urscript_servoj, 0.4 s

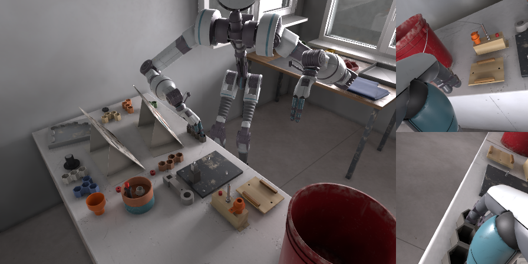R joints 45 53 -45 124 66 -58 -9, 477 -110 38, -18 9 -98, 48 88 0, 59, tips 21 4 153, 22 113 155, 8 54 91. L joints 9 61 36 139 62 -88 28, 490 437 317, 0 0 -100, -100 0 0, 119, tips 21 14 152, 30 -130 154, 6 -130 154. Torso joints 434. Base. Camera 1724 464 1028, -74 -33 -59, -40 92 -2
servoj([0.7921, 0.9280, -0.7819, 2.1631, 1.1541, -1.0149, -0.1601]) # right
rq_move(128) # right
set_thumb([0.021, 0.004, 0.153]) # right
set_index([0.022, 0.113, 0.155]) # right
set_middle([0.008, 0.054, 0.091]) # right
servoj([0.1578, 1.0638, 0.6280, 2.4307, 1.0879, -1.5338, 0.4968]) # left
rq_move(0) # left
set_thumb([0.021, 0.014, 0.152]) # left
set_index([0.030, -0.130, 0.154]) # left
set_middle([0.006, -0.130, 0.154]) # left
set_torso([0.434])
set_base([0.000, 0.000, 0.0000])

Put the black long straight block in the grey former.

servoj([0.8052, 0.9350, -0.7731, 2.1841, 1.1638, -1.0336, -0.1412]) # right
rq_move(162) # right
set_thumb([0.023, 0.034, 0.152]) # right
set_index([0.024, 0.082, 0.154]) # right
set_middle([0.008, 0.054, 0.085]) # right
servoj([0.1572, 1.0629, 0.6289, 2.4310, 1.0878, -1.5341, 0.4961]) # left
set_base([0.000, 0.000, 0.0002])
